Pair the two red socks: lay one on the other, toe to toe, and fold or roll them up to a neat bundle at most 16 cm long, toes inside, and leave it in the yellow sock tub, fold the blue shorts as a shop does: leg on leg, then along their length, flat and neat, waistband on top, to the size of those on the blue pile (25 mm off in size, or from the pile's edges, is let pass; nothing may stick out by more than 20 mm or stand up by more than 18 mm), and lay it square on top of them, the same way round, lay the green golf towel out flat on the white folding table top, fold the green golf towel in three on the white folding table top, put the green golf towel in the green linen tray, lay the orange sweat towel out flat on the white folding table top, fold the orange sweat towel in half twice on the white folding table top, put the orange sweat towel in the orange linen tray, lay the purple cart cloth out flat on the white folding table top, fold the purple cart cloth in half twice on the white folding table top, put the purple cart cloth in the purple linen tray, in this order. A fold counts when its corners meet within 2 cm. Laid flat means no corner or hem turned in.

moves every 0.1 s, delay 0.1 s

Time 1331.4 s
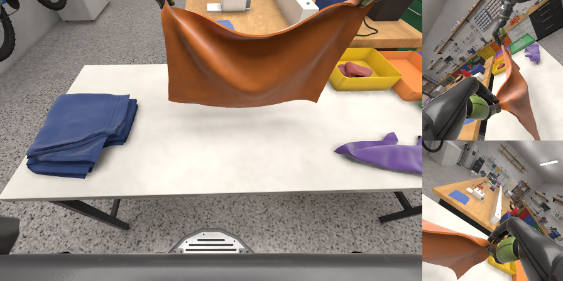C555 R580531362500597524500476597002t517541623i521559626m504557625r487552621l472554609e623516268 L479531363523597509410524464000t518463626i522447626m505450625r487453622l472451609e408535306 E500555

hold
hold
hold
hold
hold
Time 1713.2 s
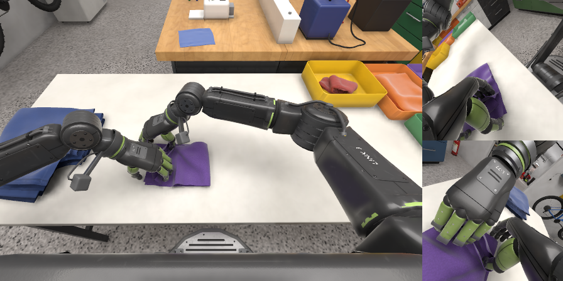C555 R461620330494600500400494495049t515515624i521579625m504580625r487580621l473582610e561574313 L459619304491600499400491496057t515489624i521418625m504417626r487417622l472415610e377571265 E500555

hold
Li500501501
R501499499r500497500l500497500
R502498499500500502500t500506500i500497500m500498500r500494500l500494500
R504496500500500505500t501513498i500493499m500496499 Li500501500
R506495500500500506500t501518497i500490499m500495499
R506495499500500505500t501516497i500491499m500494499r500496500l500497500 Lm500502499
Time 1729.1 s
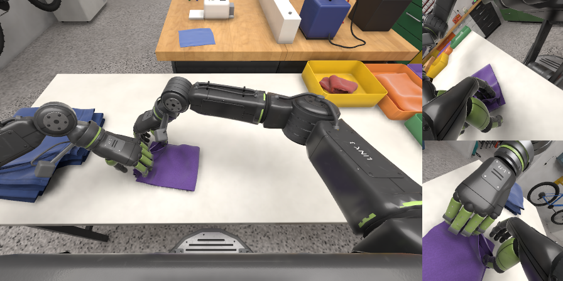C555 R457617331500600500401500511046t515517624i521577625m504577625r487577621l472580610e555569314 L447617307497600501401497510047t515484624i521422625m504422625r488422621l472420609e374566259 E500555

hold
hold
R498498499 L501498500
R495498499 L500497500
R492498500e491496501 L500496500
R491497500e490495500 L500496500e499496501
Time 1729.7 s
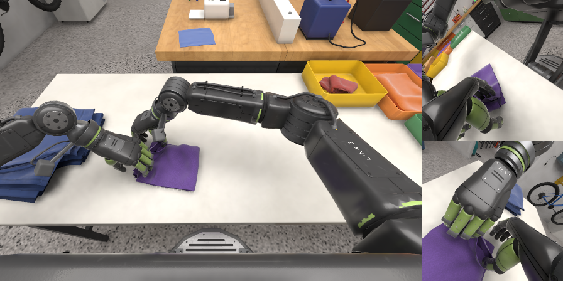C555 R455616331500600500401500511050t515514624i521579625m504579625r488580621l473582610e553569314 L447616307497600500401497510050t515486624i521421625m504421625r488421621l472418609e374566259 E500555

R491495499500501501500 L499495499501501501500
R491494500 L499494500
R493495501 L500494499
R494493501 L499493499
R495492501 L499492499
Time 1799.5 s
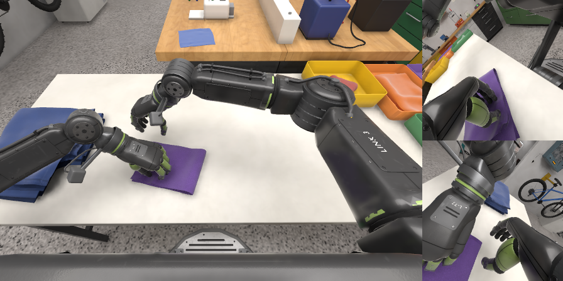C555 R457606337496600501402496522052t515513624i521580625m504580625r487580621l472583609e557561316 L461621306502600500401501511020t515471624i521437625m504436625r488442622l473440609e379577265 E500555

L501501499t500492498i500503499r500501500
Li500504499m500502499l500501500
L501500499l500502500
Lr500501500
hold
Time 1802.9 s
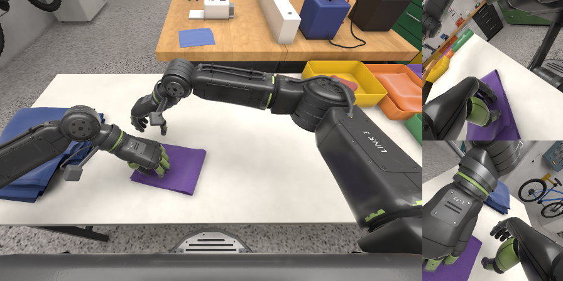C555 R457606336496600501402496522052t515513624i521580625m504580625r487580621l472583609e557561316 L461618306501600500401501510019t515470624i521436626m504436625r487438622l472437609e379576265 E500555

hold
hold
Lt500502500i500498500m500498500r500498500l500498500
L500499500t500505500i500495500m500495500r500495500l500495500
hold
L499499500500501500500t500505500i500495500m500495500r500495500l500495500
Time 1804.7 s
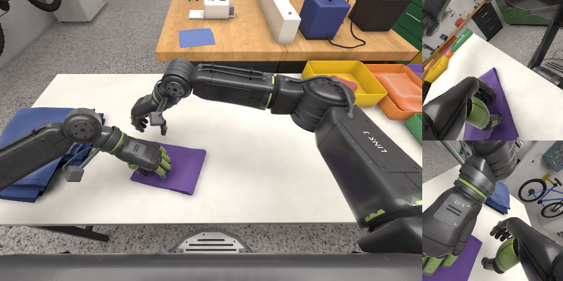C555 R457606337496600501402496522052t515513624i521580625m504580625r487580621l472583609e557561316 L460620306501600500401501511035t515478624i521428626m504428625r487427622l473426609e379577264 E500555

hold
L501501500
hold
L501500499
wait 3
Lt500497500i500502500m500501500r500507500l500506500
Lt501489498i500506499m500503499
Lt501483496i500509498m500505499
Lt501483496i500510498m500505499r500503500l500503500
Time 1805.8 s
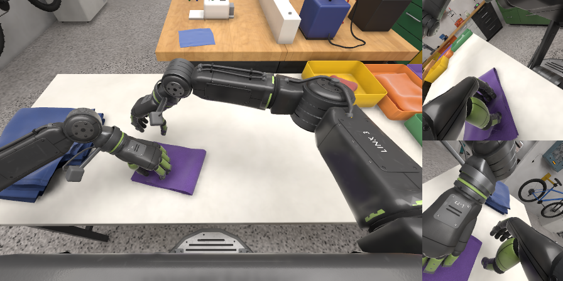C555 R457606336496600501402496522052t515513624i521580625m504580625r487580621l472583609e557561316 L460620306501600500401501511028t515473624i521431625m504430625r487433622l473431609e379577265 E500555

Lt501488497i500508498m500504499r500502500l500503500
L501500499t500493499i500506499m500504500r500503500l500504500
L501500499t500498500r500503500l500504500
L501500499t500502501i500501500r500503500l500503500
Lt500504502i500500501r500504500l500503500
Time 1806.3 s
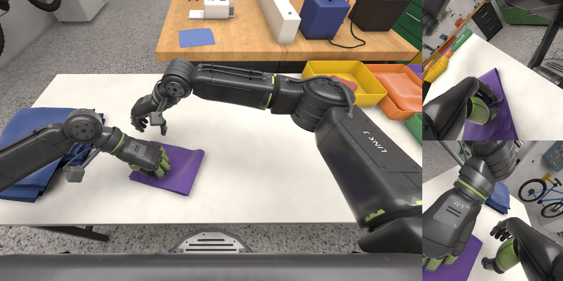C555 R457606336496600501402496522052t515513624i521580625m504580625r487580621l472583609e557561316 L460621306501600500401501511006t516459621i521440623m504436624r487437622l473436610e379577264 E500555

L500501499t499506502i500499501l500503500
Lt499506502i500498501
Li500498501m500500501r500502500l500502500
Lt500504501r500501500
L500500500t500505501i500497501r500498500l500498500
Lt500502501r500499500l500500499
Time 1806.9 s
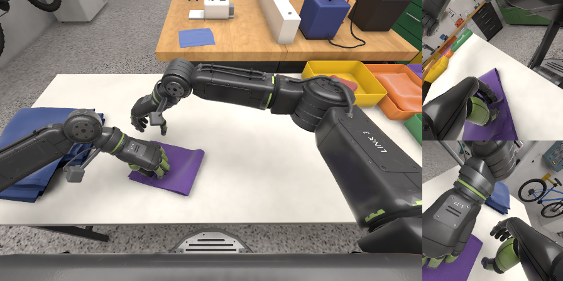C555 R457606337496600501402496522052t515513624i521580625m504580625r487580621l472583609e557561316 L460621306501600500401501511011t515465623i521440624m504436625r487441622l473439610e379577264 E500555

L501501499t500495499i500501500m500502499
Lt501488497i500504499m500503499r500501500l500501500
L501500499t501488497i500505499m500504499
Lt501489497i500505499m500504499r500502500l500501500
Lt501491497i500505499
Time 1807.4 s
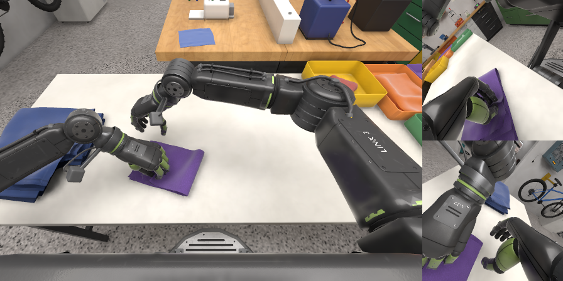C555 R457606336496600501402496522052t515513624i521580625m504580625r487580621l472583609e557561316 L460621306501600500401501511003t516458621i521442624m504439624r487441622l473439609e379577264 E500555

Lt501491497i499506499m500504499r500502500l500502500
L500501499r500502500
Lt501491496r500502500l500502500
L500500500t501490496i500507498m500504499r500502500l500502500
Lt501489496
hold
Lm500504499r500501500l500501500
hold
Lr500501500
Lt501488496i499507498
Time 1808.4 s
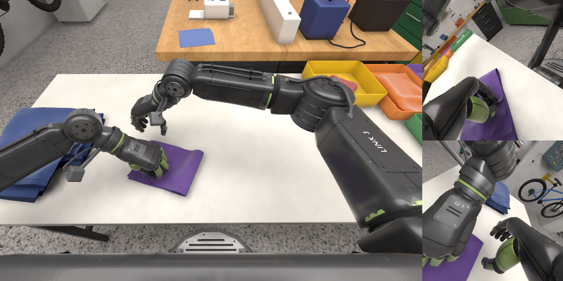C555 R457606336496600501402496522052t515513624i521580625m504580625r487580621l472583609e557561316 L460621306501600500401501511000t515458622i521443625m504441625r487445622l473443609e379577265 E500555

Lr500501500l499501500
Li500508497
Lt502488495m501505498r500502500
Li500509497l500501500
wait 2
L500498499
L500497499500500501500t501487495
L501496499
L501493499500500502500
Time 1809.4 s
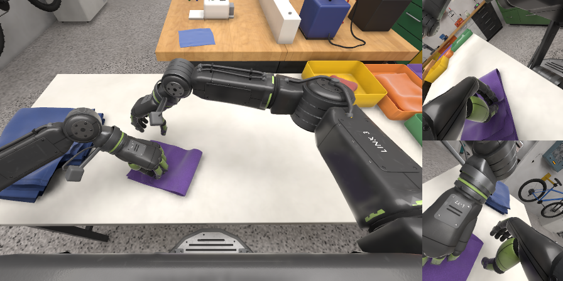C555 R457606336496600501402496522052t515513624i521580625m504580625r487580621l472583609e557561316 L460620306501600500401501511000t516458623i521443625m505442625r487447622l472445609e379577265 E500555

L501491499
L501490499501500502500
L501490498501500502500
L500490499500500502500
L500491499500500502500
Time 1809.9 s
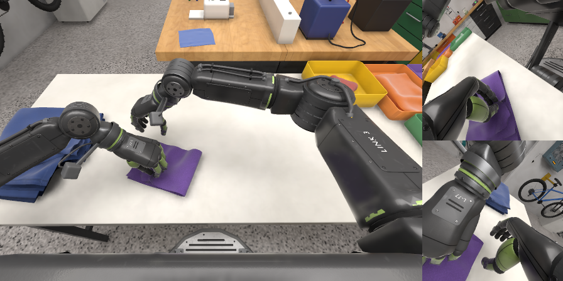C555 R457606336496600501402496522052t515513624i521580625m504580625r487580621l472583609e557561316 L460616306498600501401497511000t516457623i521443625m505442625r487447622l472445609e379576266 E500555

L501493499500500502500
L501495499
L501496499
hold
hold
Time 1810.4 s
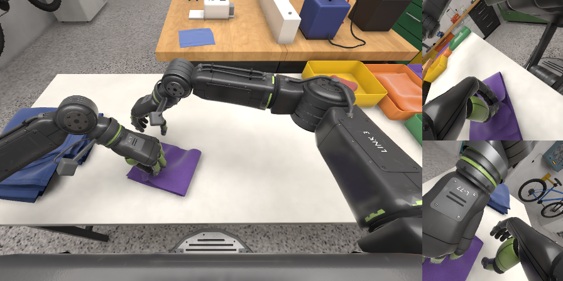C555 R457606336496600501402496522052t515513624i521580625m504580625r487580621l472583609e557561316 L460613306495600500401495511000t516457623i521443625m505442625r487447622l472445609e380575268 E500555

hold
L501497499500500502500
L502495499501500503500
L503493498501500504500
L503492498501500505500
L503491498501500506500
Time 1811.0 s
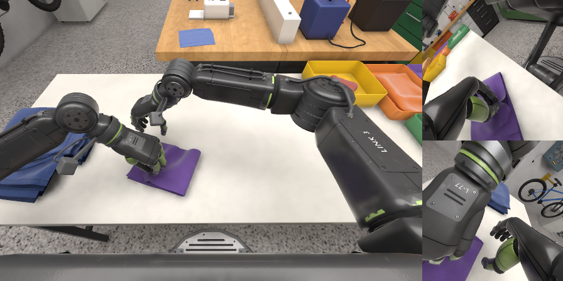C555 R457606336496600501402496522052t515513624i521580625m504580625r487580621l472583609e557561316 L460612306491600501401491511000t516457623i521443625m505442625r487447622l472445609e381575269 E500555

L503491499500500506500
L504491499500500506500
L503492499501500505500
L502494498501500504500
L502496498
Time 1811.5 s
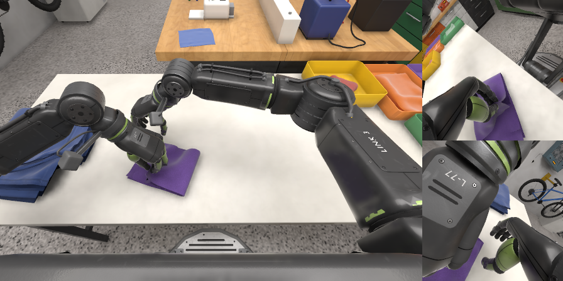C555 R457606336496600501402496522052t515513624i521580625m504580625r487580621l472583609e557561316 L461607306481598502402481511000t516457623i521443625m505442625r487447622l472445609e384574276 E500555

L501498499500500501500
L501499499
hold
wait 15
R502499501 L500499500500500501500
R503499503 L499499500501501503500
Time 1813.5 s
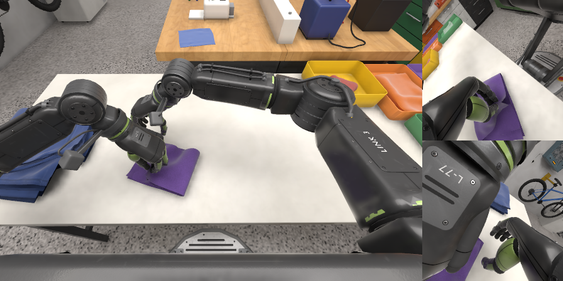C555 R457606336496600501402496522052t515513624i521580625m504580625r487580621l472583609e557561316 L461607305479598502403479511000t516457623i521443625m505442625r487447622l472445609e385574277 E500555

R504499505500501500500 L499500500501501505500
R505499507 L499500499501501506500
R505499508500501500500 L498501500501501506500
R505499507500502500500 L498502500501501506500
R504500506 L498503500501501506500
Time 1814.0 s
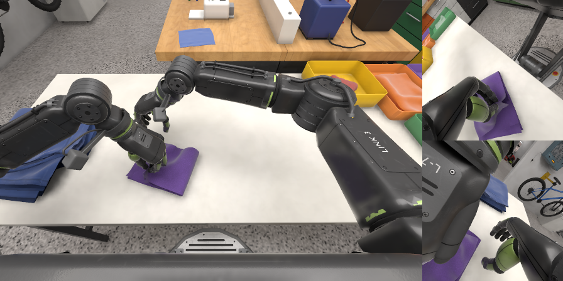C555 R459606340497600501403496523052t515513624i521580625m504580625r487580621l472583609e558561316 L459607306471595504405470512000t516457623i521443625m505442625r487447622l472445609e386574280 E500555

R504500506501501500500 L498504499501502507500
R504500505500501500500 L499505499501502507500
R504500505500501500500 L499506500501501507500
R503501505500501500500 L499508500501501506500
R503501504 L499509500501501504500
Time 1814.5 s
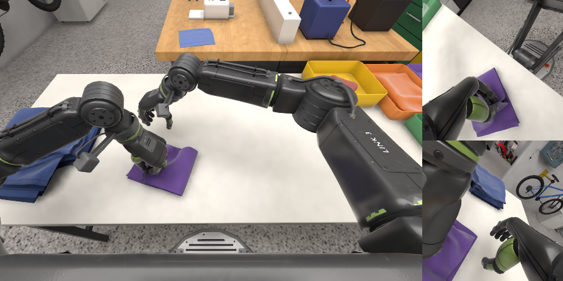C555 R461607344497600501403497525052t515513624i521580625m504580625r487580621l472583609e558561316 L457610306459591506410459514000t516457623i521443625m505442625r487447622l472445609e389575283 E500555

R502501501500501500500 L500508499
R502500501 L502507498500500500500
R502500500 L503506498500500498500
L504505499500500497500
L503504499500500497500
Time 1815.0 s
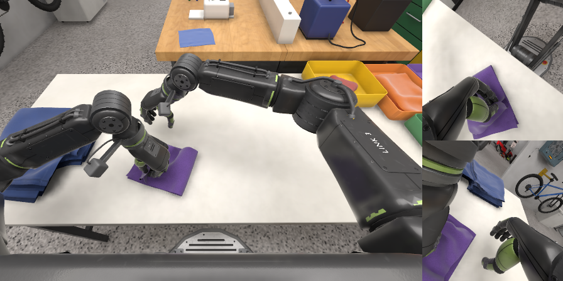C555 R461607345497600501404497527052t515513624i521580625m504580625r487580621l472583609e558562316 L457615306457590507411456514000t516457623i521443625m505442625r487447622l472445609e390577283 E500555

L502502499500500498500
L502500499500500499500
hold
hold
hold
L501501499499500499500
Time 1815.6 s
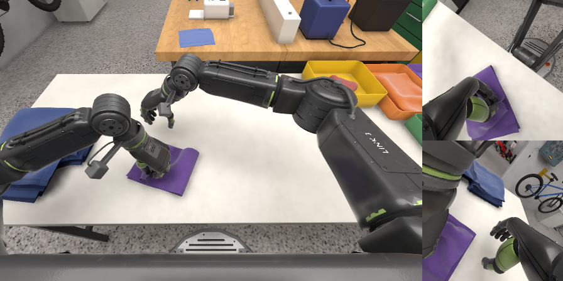C555 R462608345497600501404497527052t515513624i521580625m504580625r487580621l472583609e558562316 L458616306460591507410459514000t516457623i521443625m505442625r487447622l472445609e389578282 E500555

L502503499499500498500
L503504499500501497500
L504503499500501497500
L504502499499501497500
L504502498499501496500
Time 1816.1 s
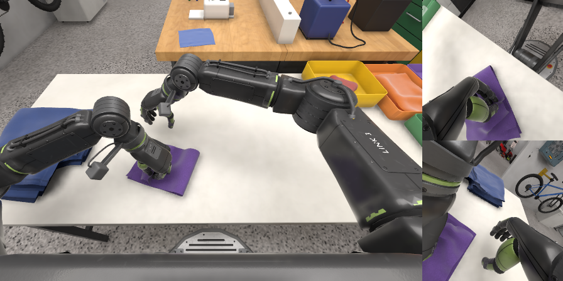C555 R462608345497600501404497527052t515513624i521580625m504580625r487580621l472583609e559562316 L459618306464593506408464516000t516457623i521443625m505442625r487447622l472445609e389579281 E500555

L503501498499501496500
L502501499500500496500
L502501499500500496500
L501500499499500496500
L501500499499500496500
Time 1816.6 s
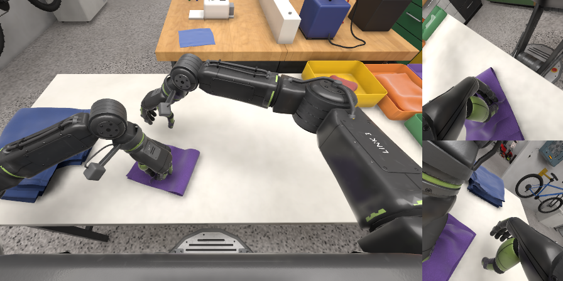C555 R462608345497600501404497527052t515513624i521580625m504580625r487580621l472583609e558562316 L461620306472596505406471517000t516457623i521443625m505442625r487447622l472445609e387579278 E500555

L501500499499500497500
L501500499500500498500
L501499499500500498500
L501499499
hold
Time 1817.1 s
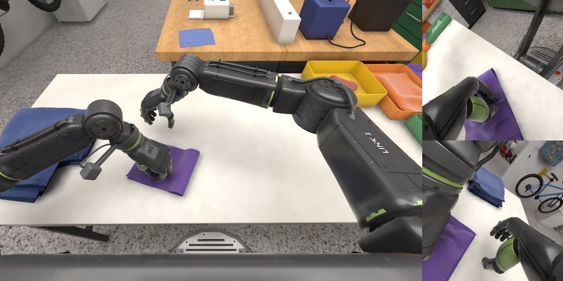C555 R462608345497600501404497527052t515513624i521580625m504580625r487580621l472583609e559562316 L461620306477597504404476518000t516457623i521443625m505442625r487447622l472445609e386579276 E500555

hold
L498499499500500499500
L496498500500500497500
L495499500500500496500
L496499500499500496500
